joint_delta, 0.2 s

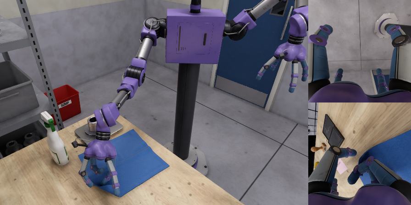R joints 57 13 39 27 -74 -124, 903 -439 39, 55 -11 -83, -57 68 -47, 36, tips 0 -26 176, -25 0 113, 0 29 179, -140 0 160. L joints -1 137 118 -70 81 -93, 444 406 299, 0 0 -100, 0 -100 0, 195, tips 0 110 179, 110 0 179, 0 -110 179, -110 0 179. Camera 1447 -177 816, -82 -4 -57, -5 100 0

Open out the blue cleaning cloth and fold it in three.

R512481495476535543501t500500500i500500500m500500500
